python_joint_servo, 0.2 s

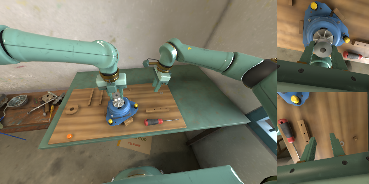R joints 94 38 -86 97 -119 100 -62, 513 -142 146, -1 17 -98, 100 0 0, 34. L joints 117 22 -109 105 129 -88 105, 451 66 172, 1 0 -100, 0 -100 0, 39. Torso joints 290. Base. Camera 163 -9 522, 65 -7 -75, -11 -99 0
right.servo_j([1.639, 0.663, -1.496, 1.697, -2.083, 1.742, -1.084])
right.gripper.move(0.034)
left.servo_j([2.046, 0.384, -1.907, 1.835, 2.249, -1.541, 1.828])
left.gripper.move(0.039)
torso.move(0.290)
base.move(0.000, 0.000, 0.000)

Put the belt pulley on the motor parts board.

left.servo_j([2.110, 0.396, -1.888, 1.831, 2.338, -1.590, 1.819])
left.gripper.move(0.029)
